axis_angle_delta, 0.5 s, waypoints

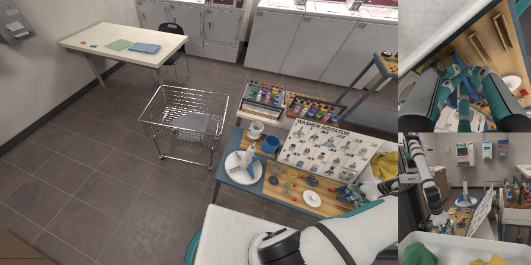R 468 -490 790, 1 16 -99, 10 98 16, 21, tips 0 -18 146, 11 -3 147, 10 13 147, -12 15 147, -12 -4 147. Base. Camera 14 204 1645, 59 17 -79, 28 -96 0

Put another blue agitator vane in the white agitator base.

position: 0.0 0.0 0.2; rotation: -0.21 -0.96 0.18 0.1; gripper: 0.2; thumb: 0.0 0.7 -0.4; index: -1.3 0.4 -0.7; middle: -0.8 -1.0 -0.7; ring: 0.8 -0.9 -0.6; little: 1.3 0.4 -0.8
base: 0.0 0.0 0.0
